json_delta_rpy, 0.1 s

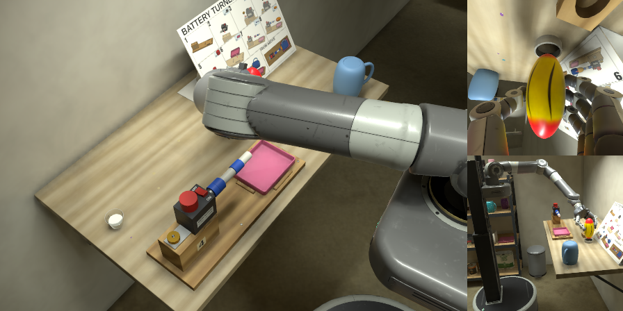R 670 -351 114, 13 -77 -62, 99 17 0, 63, tips 0 -43 175, 30 43 178, 0 43 178, -30 32 177. Base. Camera 139 567 1056, 35 -53 -77, -85 -52 -3

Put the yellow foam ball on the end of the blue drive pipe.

{"arm": {"position": {"x": 0.0, "y": 0.2, "z": 0.6}, "grip": 0.32}}
